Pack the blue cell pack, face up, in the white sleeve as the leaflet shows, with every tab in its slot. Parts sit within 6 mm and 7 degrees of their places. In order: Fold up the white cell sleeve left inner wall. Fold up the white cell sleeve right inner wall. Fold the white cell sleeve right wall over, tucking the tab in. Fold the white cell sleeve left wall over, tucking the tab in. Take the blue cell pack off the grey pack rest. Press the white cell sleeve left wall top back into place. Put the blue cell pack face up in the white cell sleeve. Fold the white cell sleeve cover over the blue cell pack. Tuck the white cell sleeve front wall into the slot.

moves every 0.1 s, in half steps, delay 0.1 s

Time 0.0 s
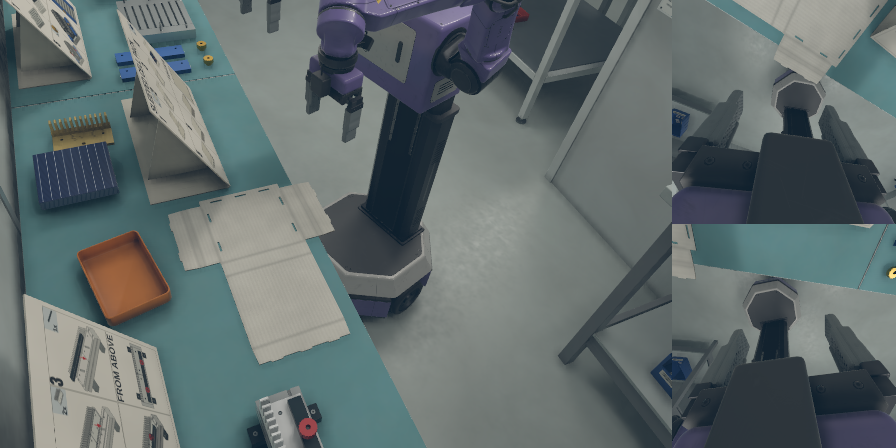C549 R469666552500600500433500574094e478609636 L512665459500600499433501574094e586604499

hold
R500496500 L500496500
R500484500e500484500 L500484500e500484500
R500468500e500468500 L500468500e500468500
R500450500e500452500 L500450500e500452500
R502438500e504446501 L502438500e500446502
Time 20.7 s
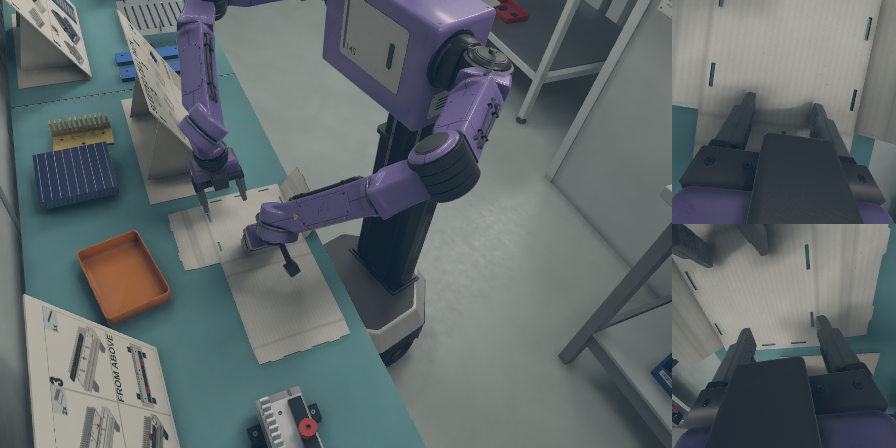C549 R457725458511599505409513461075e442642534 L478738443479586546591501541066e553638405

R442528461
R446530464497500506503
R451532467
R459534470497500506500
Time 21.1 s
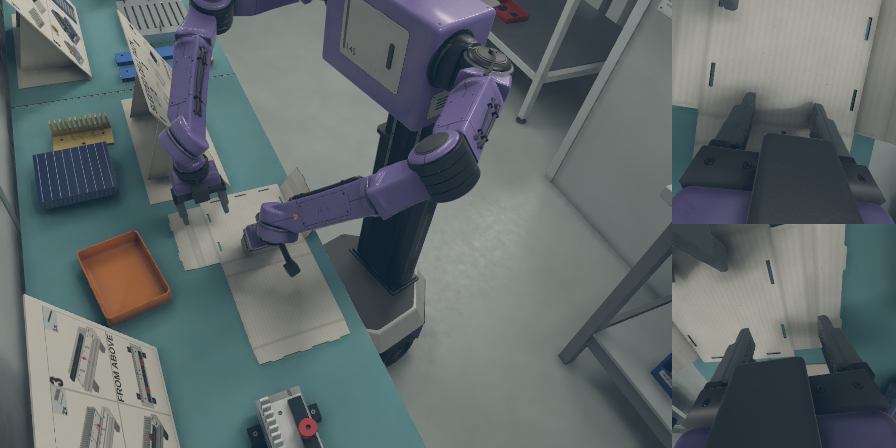C549 R446730451509600504408510461078e446648528 L478738443479586546591501541066e553638405

R466534476
R473532481497500504500
R479532484
R484532487500500502503
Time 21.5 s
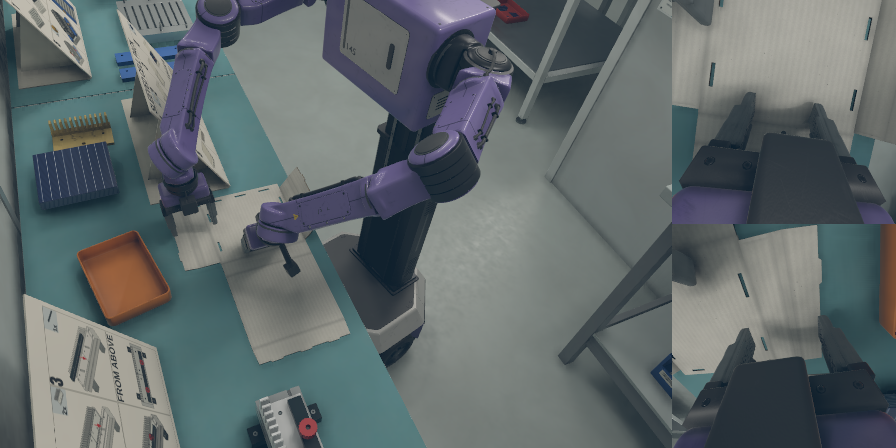C549 R442735448507600503408508461078e449652524 L478738443479586546591501541066e553638405

R488532490500500502500
R491528492
R495520495
R497512495500500500503
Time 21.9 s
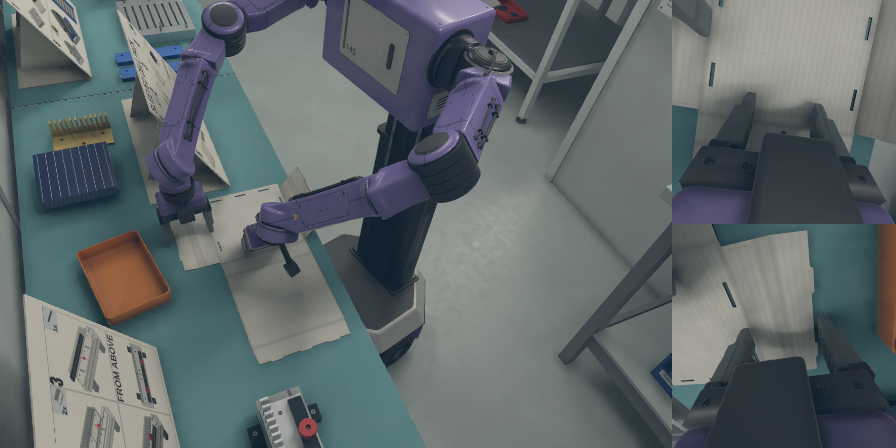C549 R440740446506600503408507461078e453655521 L478738443479586546591501541066e553638405

R498504498500500500503
R498502498
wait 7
R496504497
hold
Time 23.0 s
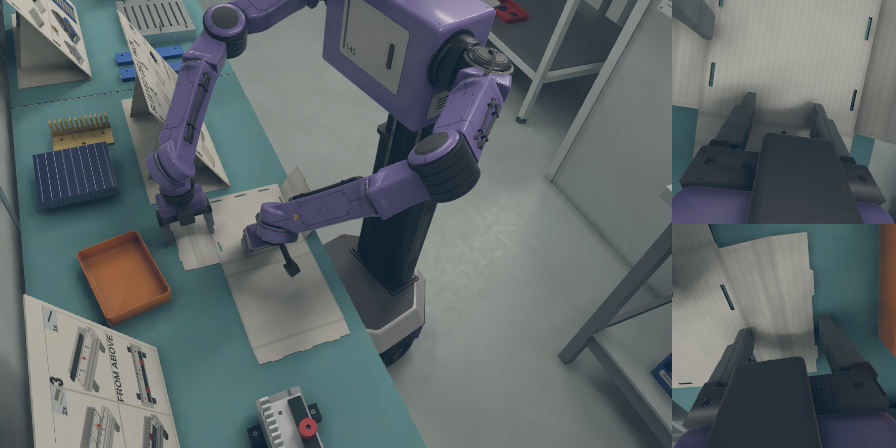C549 R440740446506600503408507461081e453656521 L478738443479586546591501541066e553638405

R496504497
hold
hold
R498502498
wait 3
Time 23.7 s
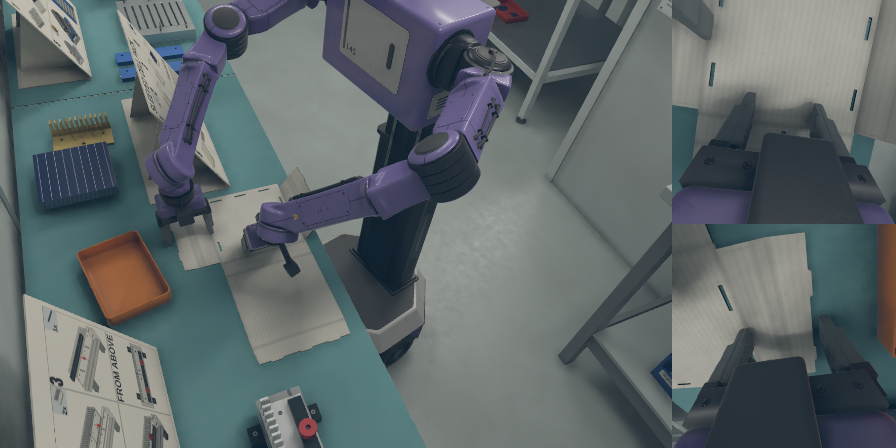C549 R439741446506600503408507461081e454656520 L478738443479586546591501541066e553638405

R498504498
hold
hold
R498502498
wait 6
R500502500
hold
R500502500
R500502500
